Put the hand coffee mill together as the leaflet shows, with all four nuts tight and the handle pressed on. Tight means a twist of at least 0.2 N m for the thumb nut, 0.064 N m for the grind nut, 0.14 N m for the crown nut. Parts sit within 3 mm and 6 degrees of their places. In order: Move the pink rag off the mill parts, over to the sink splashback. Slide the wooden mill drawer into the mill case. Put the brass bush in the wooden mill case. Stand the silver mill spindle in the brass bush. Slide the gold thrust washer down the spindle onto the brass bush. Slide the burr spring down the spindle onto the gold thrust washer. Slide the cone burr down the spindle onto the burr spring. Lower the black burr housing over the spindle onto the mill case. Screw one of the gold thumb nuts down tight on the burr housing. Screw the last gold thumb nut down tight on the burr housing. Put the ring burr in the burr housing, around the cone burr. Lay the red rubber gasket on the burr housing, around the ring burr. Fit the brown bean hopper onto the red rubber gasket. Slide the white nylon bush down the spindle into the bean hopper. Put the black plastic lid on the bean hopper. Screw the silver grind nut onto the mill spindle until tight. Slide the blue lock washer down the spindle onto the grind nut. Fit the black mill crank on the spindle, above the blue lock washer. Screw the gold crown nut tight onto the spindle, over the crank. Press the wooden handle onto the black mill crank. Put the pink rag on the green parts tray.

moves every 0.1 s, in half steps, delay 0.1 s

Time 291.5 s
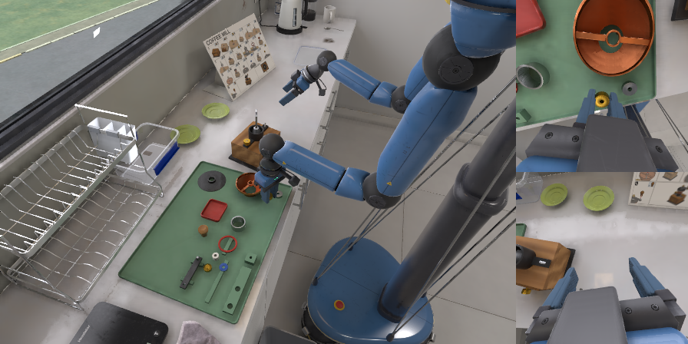C545 R528687543436575513520500598094e627652485 L510711425500600501573500568025e580655385

L498450570500474500500
L497450578500472500500
L495452578500472498500
L497454578502470498500
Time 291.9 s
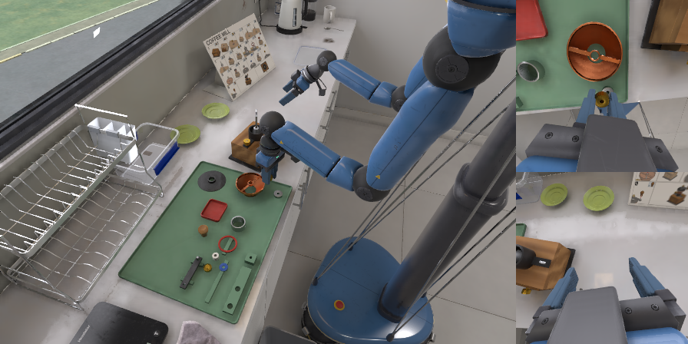C545 R528687543436575513520500598094e627652485 L510700439499600500560500580025e573654391

L503454579502468500500
L508460582500468500500
L510468584500468500500
L512478582502466500500
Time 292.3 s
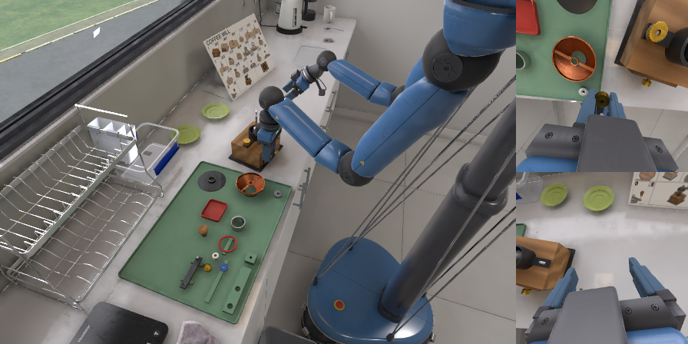C545 R528687543436575513520500598094e627652485 L510691457500600500539500592025e566650402

L514484580502466500500
L519490579500466500500
L523494579500466500500
L525496578502466500500
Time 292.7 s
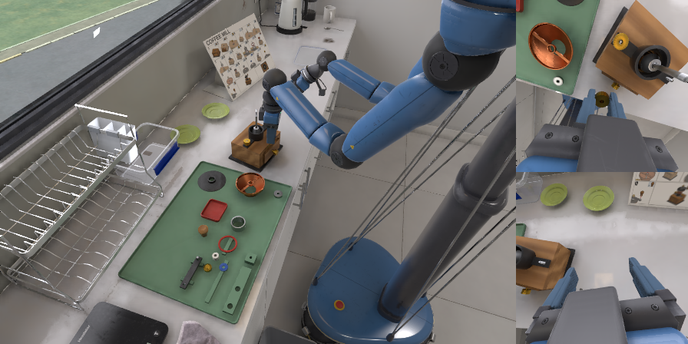C545 R528687543436575513520500598094e627652485 L513687475499600500514500599025e561645413

L523496575502466500500
L519498575502466500500
L511500576502468500500
L494502564502472500500
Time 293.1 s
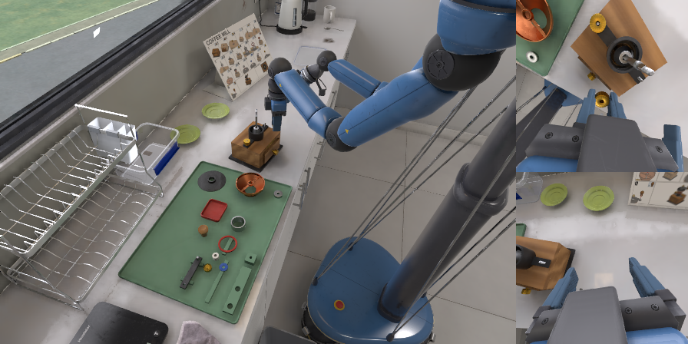C545 R528687543436575513520500598094e627652485 L518687492499600500488500599025e560640424

L480504552500476500500
L467508542500480500500
L461508536502484500500
L465510526502488500500
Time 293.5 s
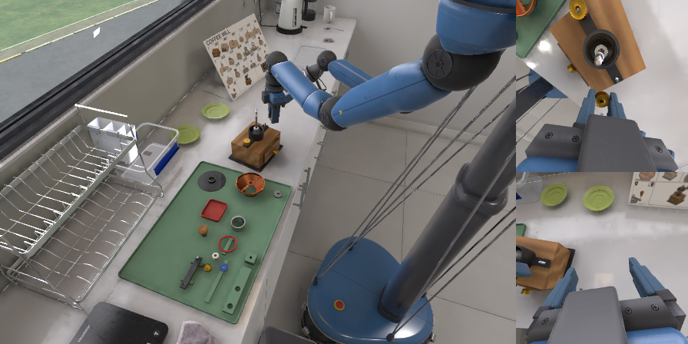C545 R528687543436575513520500598094e627652485 L513689505499600499468500595025e553627437

L472512517502490500500
L485512508
L496512503
L500510502
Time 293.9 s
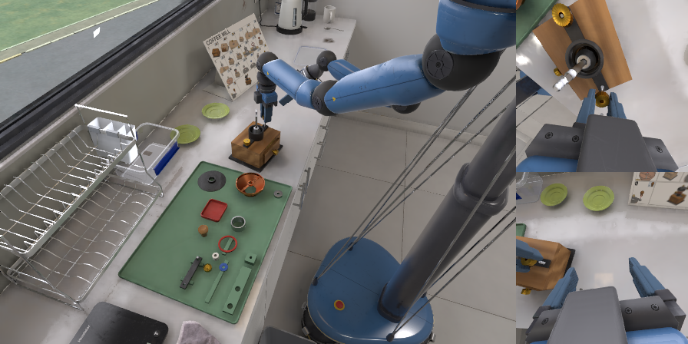C545 R528687543436575513520500598094e627652485 L508691508500600500463500593025e550623440

L500506500
hold
hold
L500500500
